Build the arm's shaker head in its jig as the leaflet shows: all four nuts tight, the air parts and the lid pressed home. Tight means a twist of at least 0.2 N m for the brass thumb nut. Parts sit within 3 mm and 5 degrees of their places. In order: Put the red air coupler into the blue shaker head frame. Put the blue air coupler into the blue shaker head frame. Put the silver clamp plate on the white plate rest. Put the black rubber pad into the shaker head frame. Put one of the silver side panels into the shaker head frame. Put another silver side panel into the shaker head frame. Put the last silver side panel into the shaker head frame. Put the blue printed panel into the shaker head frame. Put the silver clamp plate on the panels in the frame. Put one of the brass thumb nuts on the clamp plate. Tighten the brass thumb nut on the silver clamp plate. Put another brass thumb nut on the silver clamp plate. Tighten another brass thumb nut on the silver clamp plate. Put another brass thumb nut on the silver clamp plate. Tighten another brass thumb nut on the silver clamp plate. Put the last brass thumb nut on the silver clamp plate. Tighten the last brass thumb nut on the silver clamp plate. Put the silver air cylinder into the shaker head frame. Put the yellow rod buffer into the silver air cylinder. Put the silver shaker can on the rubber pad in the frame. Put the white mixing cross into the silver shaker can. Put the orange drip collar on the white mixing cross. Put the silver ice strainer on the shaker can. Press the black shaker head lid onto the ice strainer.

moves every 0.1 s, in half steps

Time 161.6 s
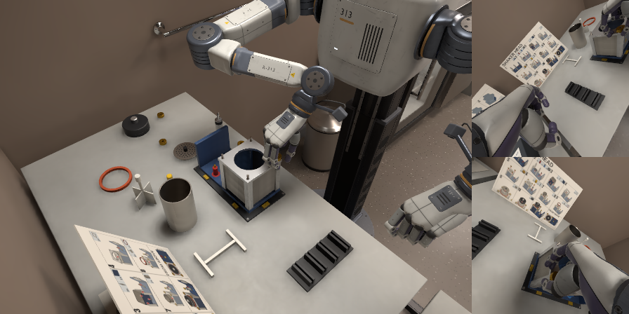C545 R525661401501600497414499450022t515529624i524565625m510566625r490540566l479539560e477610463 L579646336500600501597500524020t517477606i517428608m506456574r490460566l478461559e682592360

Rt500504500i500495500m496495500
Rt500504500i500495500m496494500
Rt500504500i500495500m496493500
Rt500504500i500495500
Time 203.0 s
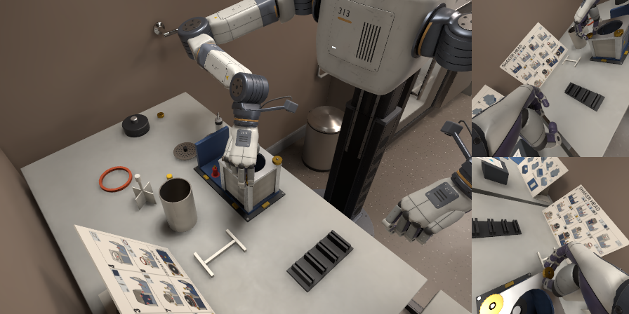C545 R503661388500600500479500402018t513530624i524563626m506564625r490543556l478542551e469616485 L579645337500600500597500524020t517477606i517428608m506456574r490460566l478461559e682592360

R502502498500592500500
R502502498500590500500t505513496m500493497
R502502498502592502500e540524424
R502502498502592502500
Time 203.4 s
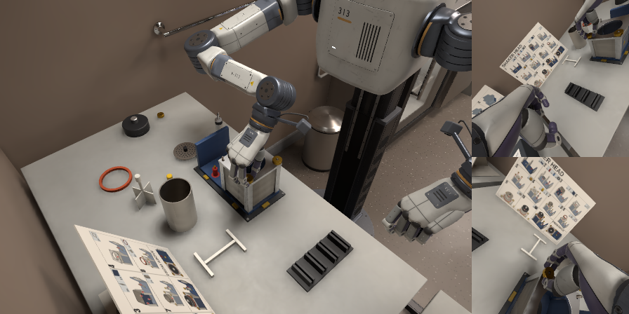C545 R503661388501600500425500433018t513530624i524562626m506564625r490543556l478542551e476621472 L579645337500600500597500524020t517477606i517428608m506456574r490460566l478461559e682592360

R502502498502592502500e541496422
R502502498500574502500e528474436
R502500498500540502500
hold
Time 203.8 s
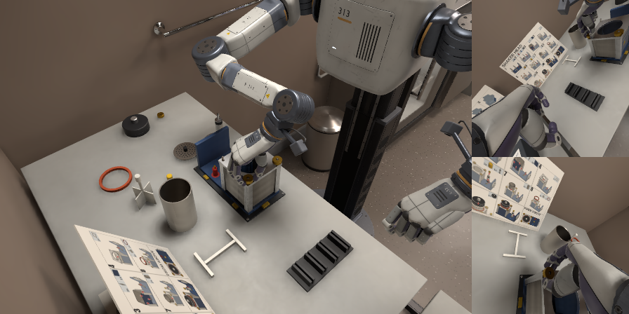C545 R503661387500600500402499482018t514530624i524562626m506564625r490543556l478542551e481619460 L579645337500600500597500524020t517477606i517428608m506456574r490460566l478461559e682592360

hold
Rt503510498i499494498m500495498
Rt501503499i500498499m500498499
R502502498t500499500i500501500m500501500e496486499
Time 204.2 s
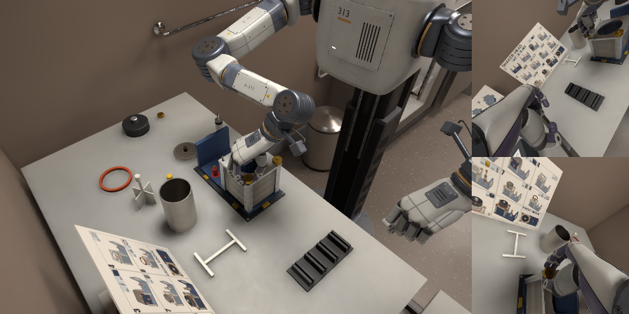C545 R503661387500600500401500484018t514530624i524562625m506564625r490543556l478542551e481619460 L578645337500600500597500524020t517477606i517428608m506456574r490460566l478461559e682592360

Rt500497500i500503500m500503500
Rt500495500i500505500m500505500
Rt501492500i500510500m500509500r500498504l500498504
Rt501494500i500508500r500499503l500499503
